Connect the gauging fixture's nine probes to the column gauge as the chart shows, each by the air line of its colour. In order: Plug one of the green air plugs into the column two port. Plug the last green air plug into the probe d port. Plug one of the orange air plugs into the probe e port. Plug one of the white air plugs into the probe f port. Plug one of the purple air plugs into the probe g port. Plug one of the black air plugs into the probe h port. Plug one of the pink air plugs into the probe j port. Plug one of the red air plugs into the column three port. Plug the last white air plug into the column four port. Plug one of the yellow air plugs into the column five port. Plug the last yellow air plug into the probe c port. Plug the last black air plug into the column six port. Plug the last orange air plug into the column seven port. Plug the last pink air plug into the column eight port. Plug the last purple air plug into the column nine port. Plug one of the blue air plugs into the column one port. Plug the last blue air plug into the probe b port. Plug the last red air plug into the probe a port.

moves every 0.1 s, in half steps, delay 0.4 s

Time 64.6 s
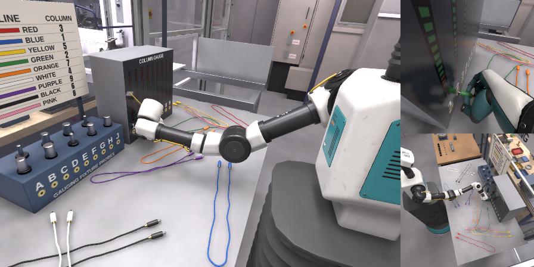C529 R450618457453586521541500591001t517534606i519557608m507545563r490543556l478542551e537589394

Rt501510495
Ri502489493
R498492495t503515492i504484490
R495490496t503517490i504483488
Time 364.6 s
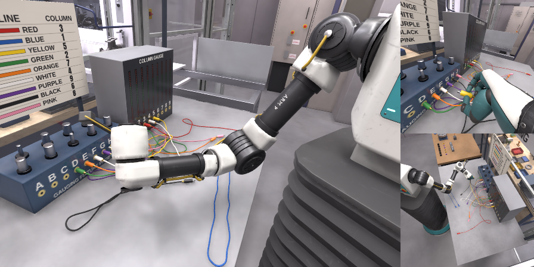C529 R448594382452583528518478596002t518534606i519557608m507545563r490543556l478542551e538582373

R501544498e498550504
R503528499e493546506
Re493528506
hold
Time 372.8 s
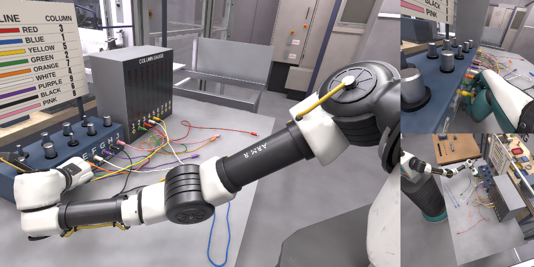C529 R414617374462584539539476589000t515536606i518558609m507545563r490543556l478542551e502581329

hold
hold
Rt505514492i503483488m500500499
Rt504510495i502487491m500501499r500500499l500501499
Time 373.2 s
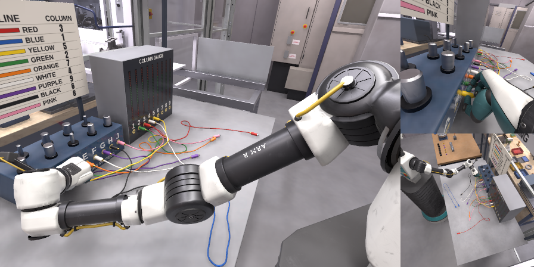C529 R414617374462584539539476589000t515536606i519557609m507545563r490543556l478542551e502581329

Rt504507497i502490493
R502496501t503509496i501488492
Rt503512494i500486490
Rt503510495i500488492
hold
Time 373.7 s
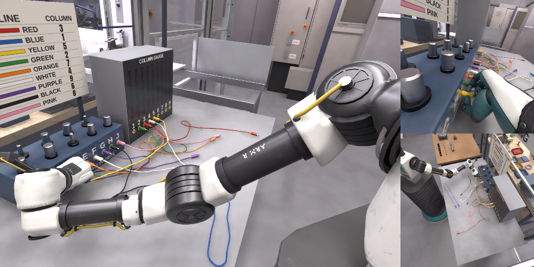C529 R414617375462584539538476589001t516535606i520557609m507545562r490543556l478542551e503582329

Ri502489493
hold
Rt501504498i501496497
R500496500t500499500i500501500
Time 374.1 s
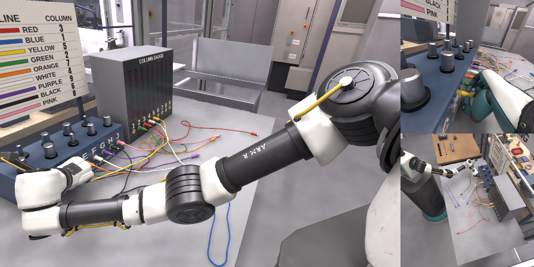C529 R414617375462584539538476589002t517535606i518557608m507546562r490543555l478542550e503582329

R500494500t500497500i500503500
R503490497t500495500i499505500
R509484495t500492502i499509500m500499504r500498504l500500502
R513476490t500496500i499506499m500498507r500499504l501498505
R520468489494494500500t501500500i500503500m500500507r500498507l501497506
R527464487486486497500t501502499m500500506r500499504l500499503
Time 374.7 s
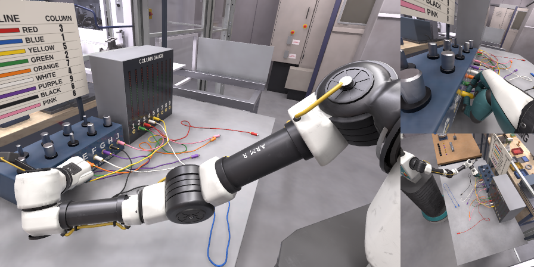C529 R414617375462584539538476589004t517533606i518558608m507546562r490543555l478542550e503582329

R532466491481478494500m500500505l501498503
R528474494478472491500m500499504r500500502l501499503
R524482495477470488500
R521484496477468488500r500500502l500500502
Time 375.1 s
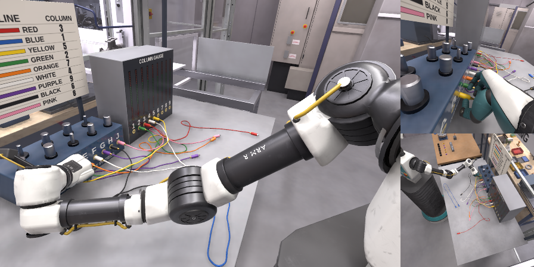C529 R415614373461584537537477590012t517528607i517565608m507544568r490541560l479540555e505584331

R523484497477468486500m500500501r500500502
R522486498477468486500
R524488499480470485500
R524488499481468483500r500500501
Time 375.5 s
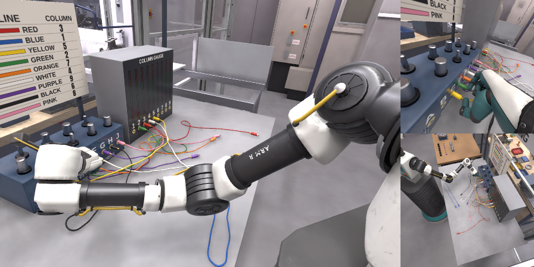C529 R421609371461590518520489597011t517529606i518565608m507544573r490541564l479539558e513588341

R524488499482468482500
R524488499482468482500
R524490499483468482500
R523490501484466481500
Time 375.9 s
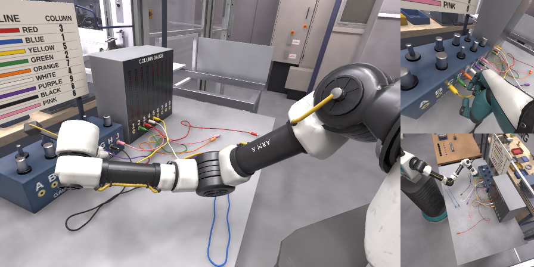C529 R425608370468595497499503600010t517529606i518565608m507544574r490541565l479539559e518586354

R523490501486466481500
R522490500487466479500
R522490498487468479500
R520490499489468480500
